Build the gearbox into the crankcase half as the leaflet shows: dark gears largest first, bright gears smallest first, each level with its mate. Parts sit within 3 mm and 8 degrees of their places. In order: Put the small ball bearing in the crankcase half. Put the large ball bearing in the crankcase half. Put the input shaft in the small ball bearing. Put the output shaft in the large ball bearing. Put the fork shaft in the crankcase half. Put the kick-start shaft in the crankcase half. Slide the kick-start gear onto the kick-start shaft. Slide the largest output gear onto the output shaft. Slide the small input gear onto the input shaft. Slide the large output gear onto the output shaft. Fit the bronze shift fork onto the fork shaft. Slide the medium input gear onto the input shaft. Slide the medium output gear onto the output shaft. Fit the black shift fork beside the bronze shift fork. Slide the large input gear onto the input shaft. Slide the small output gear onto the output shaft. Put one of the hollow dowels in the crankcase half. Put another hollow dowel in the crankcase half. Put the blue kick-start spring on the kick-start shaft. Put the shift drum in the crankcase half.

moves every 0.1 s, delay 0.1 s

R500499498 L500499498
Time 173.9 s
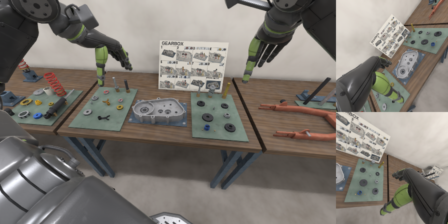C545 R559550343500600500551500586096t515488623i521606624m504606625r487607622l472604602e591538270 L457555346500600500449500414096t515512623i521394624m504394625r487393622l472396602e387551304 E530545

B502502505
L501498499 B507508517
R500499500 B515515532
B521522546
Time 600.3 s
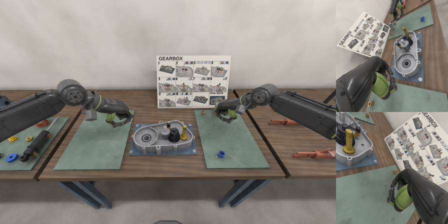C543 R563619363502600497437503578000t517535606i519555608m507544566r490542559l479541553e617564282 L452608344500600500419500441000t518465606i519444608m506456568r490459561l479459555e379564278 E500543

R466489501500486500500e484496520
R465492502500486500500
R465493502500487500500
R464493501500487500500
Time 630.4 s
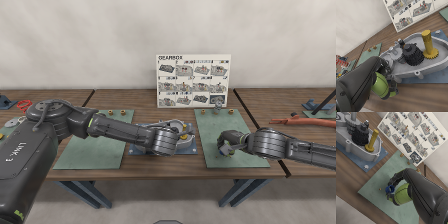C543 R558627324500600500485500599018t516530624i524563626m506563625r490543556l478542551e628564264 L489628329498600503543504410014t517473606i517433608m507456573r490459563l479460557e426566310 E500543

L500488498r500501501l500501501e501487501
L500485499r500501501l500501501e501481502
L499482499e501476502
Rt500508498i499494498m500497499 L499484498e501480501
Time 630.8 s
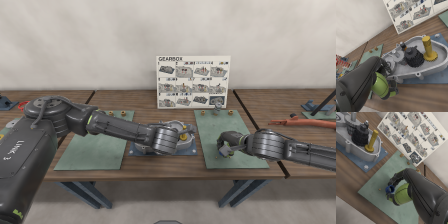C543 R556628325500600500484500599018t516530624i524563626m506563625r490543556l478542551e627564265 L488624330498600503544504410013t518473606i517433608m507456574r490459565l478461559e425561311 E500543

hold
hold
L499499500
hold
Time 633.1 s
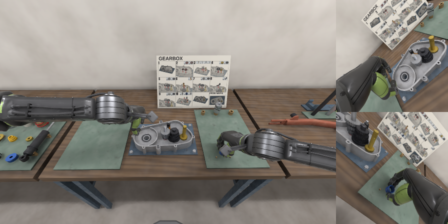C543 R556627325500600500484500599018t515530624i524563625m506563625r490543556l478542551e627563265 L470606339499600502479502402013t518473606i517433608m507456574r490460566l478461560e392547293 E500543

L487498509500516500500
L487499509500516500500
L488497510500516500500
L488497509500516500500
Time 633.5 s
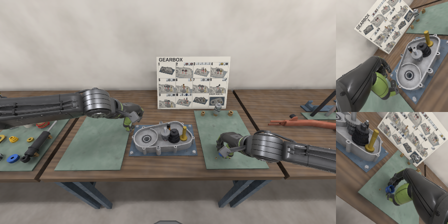C543 R559627324500600500485500599018t515530624i524563625m506563625r490543556l478542551e629562263 L467606344499600502455502411013t518473606i517433608m507456574r490460566l478461560e388546287 E500543

L489498510500516500500
R500498500 L491499511500516500500
R498493501500501500500 L495499513500516500500
R495487502 L498499514500517500500
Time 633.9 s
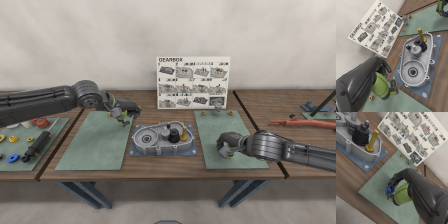C543 R559627324500600500485500599018t515530624i524563625m506563625r490543556l478542551e629562264 L463605348500600502435501424013t518473606i517433608m507456574r490460566l478461560e386547285 E500543

R491479505499501500500 L499500514500517500500
R489473507499502501500 L499500514500516500500
R488473507499502501500 L499500513500516500500
R485475506499501501500 L501500513500516500500
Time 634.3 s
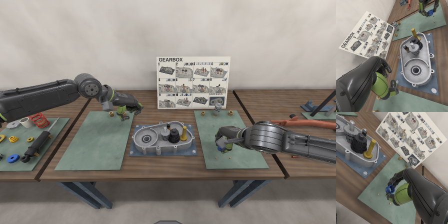C543 R556619326499600499487501599018t515530624i524563625m506563625r490543556l478542551e627560267 L462605355500600501418501443013t518473606i517433608m507456574r490460566l478461560e389549289 E500543

R481479508499501501500 L501500513500516500500
R478483510 L500499514501516500500e516504514
R476487510499501500500 L500499515501516501500
R475490510 L500499515500516501500
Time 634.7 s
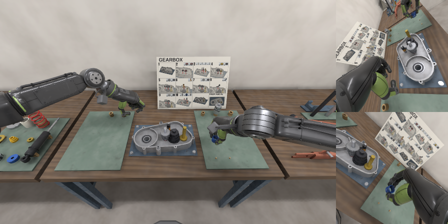C543 R548610330498600497489502599018t515530624i524563625m506563625r490543556l478542551e622557276 L462606361501600501407501464013t518473606i517433608m507456574r490460566l478461560e395553295 E500543

R475492511500501500500 L500500514500517500500
R475490513500501501500 L501498514500516500500
R473489513500501501500 L502499514500516501500
R473489512500501501500 L502499514500516501500
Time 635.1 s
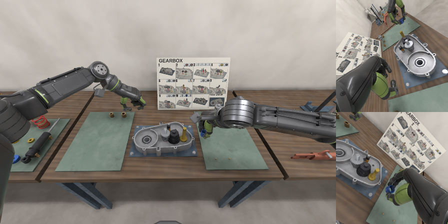C543 R537607336498600496490504599018t515530624i524563625m506563625r490543556l478542551e614558288 L463607368501600500401501489013t518473606i517433608m507456574r490460566l478461560e405557302 E500543

R474492510 L501499514500516500500
R476496509500501500500e477496519 L500498515500516500500
R481500507500501500500 L500498513500513501500
R486501504 L501497506501509501500
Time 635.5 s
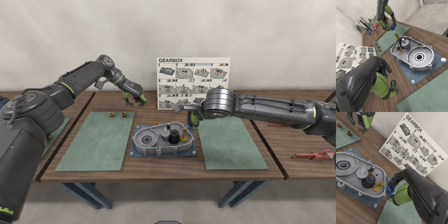C543 R525604341497600496492504600018t515530624i524563625m506563625r490543556l478542551e603556297 L463607375501600500401501514013t518473606i517433608m507456574r490460566l478461560e424557310 E500543

R490501503 L501496500501505501500
R493503501 L499499497500502501500
R496501501
hold
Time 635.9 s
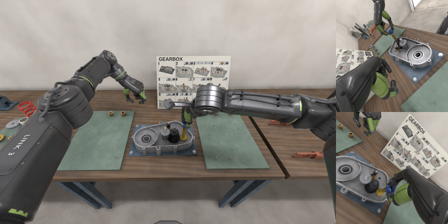C543 R517606343497600496491504600018t515530624i524563625m506563625r490543556l478542551e596557302 L460607377500600500402500522013t518473606i517433608m507456574r490460566l478461560e437557313 E500543

hold
hold
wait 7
R499500500t501508498i500496499
R498502501
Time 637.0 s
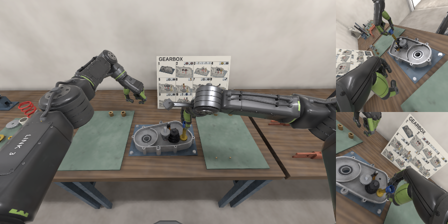C543 R517606344497600496491504600018t515530624i524563625m506563625r490543556l478542551e596557302 L460607377500600500402500522013t518473606i517433608m507456574r490460566l478461560e437557313 E500543

R498503501
R499502501
hold
hold
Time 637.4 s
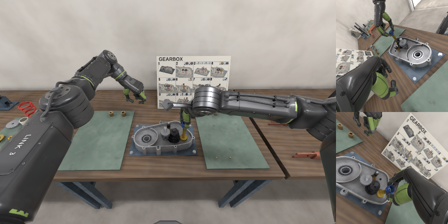C543 R517607345497600496491504600018t515530624i524563625m506563625r490543556l478542551e595558302 L460607377500600500402500522013t518473606i517433608m507456574r490460566l478461560e437557313 E500543

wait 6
R501499499
R502500499
R501501499
R500501499
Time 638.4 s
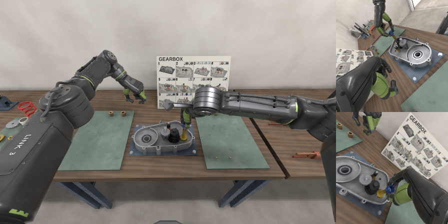C543 R517608345497600496491504600018t515530624i524563625m506563625r490543556l478542551e596558302 L460607377500600500402500522013t518473606i517433608m507456574r490460566l478461560e437557313 E500543

R500502499
R500503499
R500503499
R499503499
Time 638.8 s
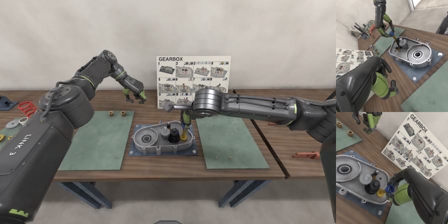C543 R517609345497600496491504600018t515530624i524563625m506563625r490543556l478542551e596559302 L460607377500600500402500522013t518473606i517433608m507456574r490460566l478461560e437557313 E500543

hold
hold
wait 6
R500503499
R500508499
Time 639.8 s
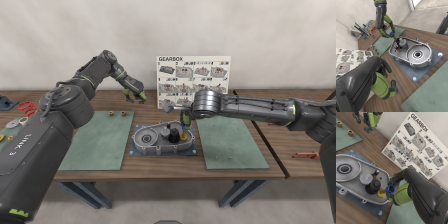C543 R517610345497600496491504600018t515530624i524563625m506563625r490543556l478542551e596559302 L460607377500600500402500522013t518473606i517433608m507456574r490460566l478461560e437557313 E500543

R499512500t502508498
R499514500
R500515499
R500515498
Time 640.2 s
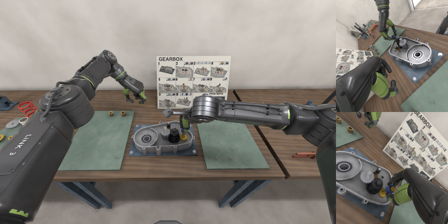C543 R517616345497600496491504600018t516530624i524563625m506563625r490543556l478542551e595562302 L460607377500600500402500522013t518473606i517433608m507456574r490460566l478461560e437557313 E500543

R501514498e499505500
R501512499
R501509500
R500507499
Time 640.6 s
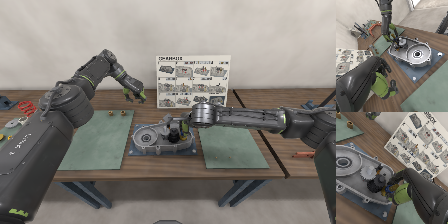C543 R517622345497600496491504600018t517530624i524563625m506563625r490543556l478542551e595565302 L460606377500600500402500522013t518473606i517433608m507456574r490460566l478461560e437557313 E500543

hold
hold
hold
R500499499t500504499i499497499m500499499
Rt500501500i500499500m500499500
